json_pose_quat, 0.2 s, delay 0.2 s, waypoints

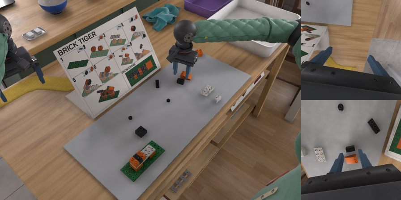R 699 -215 65, 0 0 -100, 93 38 0, 44. L 820 366 266, 0 0 -100, 0 100 0, 110. Camera 126 427 829, 52 -42 -74, -64 -76 -2
{"right": {"position": [0.699, -0.215, 0.065], "rotation": [0.002, -0.559, -0.829, 0.001], "gripper": 0.044}, "left": {"position": [0.820, 0.366, 0.266], "rotation": [0.001, 0.000, -1.000, 0.000], "gripper": 0.110}}

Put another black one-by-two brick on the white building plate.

{"right": {"position": [0.701, -0.219, 0.049], "rotation": [0.000, -0.560, -0.829, 0.001]}, "left": {"position": [0.820, 0.367, 0.266]}}
